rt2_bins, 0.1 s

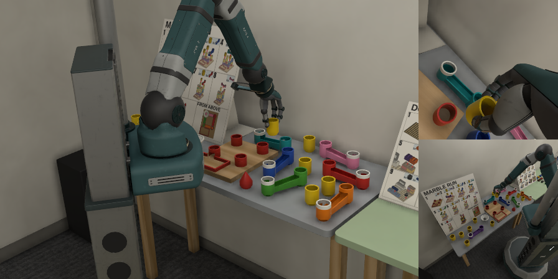R 442 375 141, 0 -1 -100, 73 69 -1, 34, tips 15 23 124, 21 71 125, 4 73 125. Base. Camera -5 -1347 855, 12 91 -40, 99 -16 -6

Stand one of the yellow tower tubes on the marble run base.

0 123 132 123 128 128 131 205 128 128 128 128 128 128 128 128 128 128 128 128
